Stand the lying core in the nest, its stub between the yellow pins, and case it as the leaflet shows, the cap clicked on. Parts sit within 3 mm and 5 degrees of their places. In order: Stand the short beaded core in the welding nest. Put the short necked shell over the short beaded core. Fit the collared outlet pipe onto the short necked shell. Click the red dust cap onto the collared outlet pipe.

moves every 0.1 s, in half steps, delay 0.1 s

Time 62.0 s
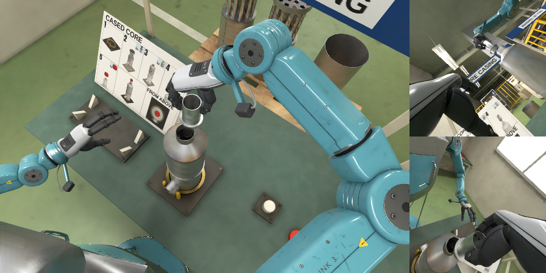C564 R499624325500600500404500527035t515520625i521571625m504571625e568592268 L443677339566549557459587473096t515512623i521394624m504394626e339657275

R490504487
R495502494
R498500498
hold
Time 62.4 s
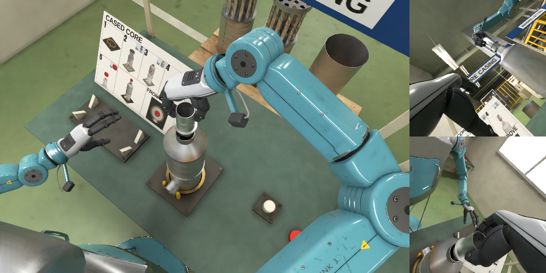C564 R497625322500600500403500525035t515520625i521571625m504571625e568592268 L443677339566549557459587473096t515512623i521394624m504394626e339657275

hold
hold
hold
hold
hold
hold
hold
hold
Rt502520495i500487497
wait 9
R500500500
R500502500
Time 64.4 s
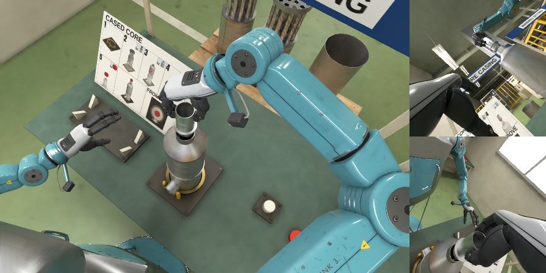C564 R497625322500600500403500525035t515521625i522571625m504571625e568592268 L443677339566549557459587473096t515512623i521394624m504394626e339657275

R500504500
R500506500498500500500e500494498
R498508500
R498508500
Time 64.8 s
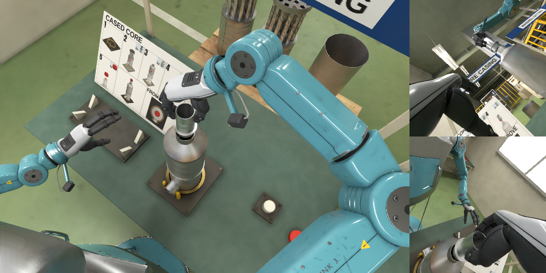C564 R497626322500600499403500525035t515521625i522571625m504571625e568592268 L443677339566549557459587473096t515512623i521394624m504394626e339657275

R500512500t503520495
R500510500
R500510500
R500512500
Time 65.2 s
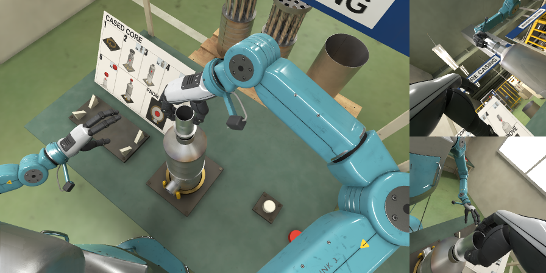C564 R497628322500600499403500525035t516521625i522571626m504571625e569592268 L443677339566549557459587473096t515512623i522394624m504394626e339657275

R500512500
R500512500
R500510500
R500510500
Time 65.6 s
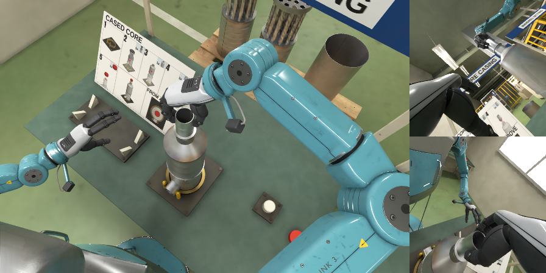C564 R497631322500600499403500525035t517521625i522571626m504571625e569593268 L443677339566549557459587473096t515512623i521394624m504394626e339657275

R500510500
R500510500
R500508500
R500506500
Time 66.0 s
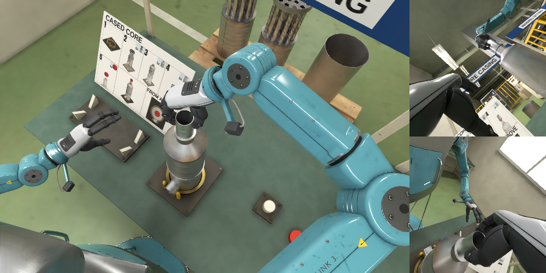C564 R497633322500600499403500525035t517521625i522571626m504571625e569594268 L443677339566549557459587473096t515512623i521394624m504394626e339657275

R500504500
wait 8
Rt501519496
R500502500t500509498i499494498m500497499
Rt500499500i500501500m500501500
R500502500498500500500
Rt500499500i500502500m500502500
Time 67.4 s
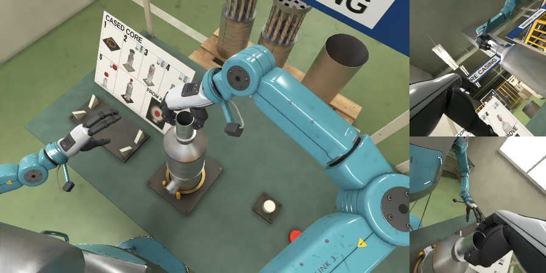C564 R497634322500600499403500525038t516519625i521573626m504572625e569595268 L443677339566549557459587473096t515512623i522394624m504394626e339657275

Rt500498500i500502500m500502500
Rt500497500i500503500m500503500
Rt500492500i500508500m500508500
Rt499494500
Rt499497500
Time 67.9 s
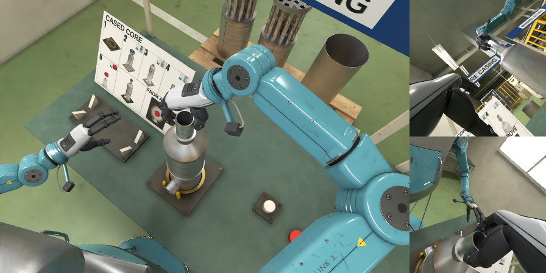C564 R497634322500600498403500525049t516514625i522578626m504578625e569595268 L443677339566549557459587473096t515512623i521394624m504394626e339657275

hold
hold
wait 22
R500494500t500495500i500505500m500505500
R500486498t500494500i500506500m500506500
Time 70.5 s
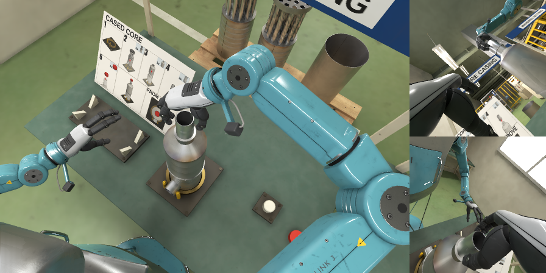C564 R497634322500600498403500525054t515512625i521582625m504581625e569595268 L443677339566549557459587473096t515512623i522394624m504394626e339657275

R502474498
R507464495m500503500
R523460487
R538462480
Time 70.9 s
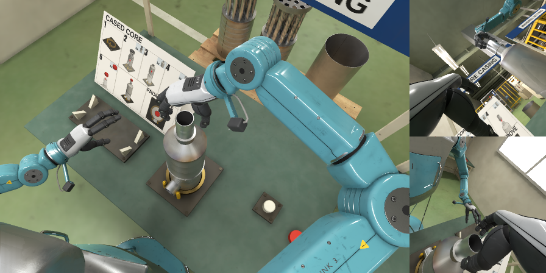C564 R499627321500600498403500525065t515507625i522587625m504587625e570593267 L443677339566549557459587473096t515512623i521394624m504394626e339657275

R553474470500502500500e527494453
R564488462500506500500
R566502462500514500500
R561512467500520500500
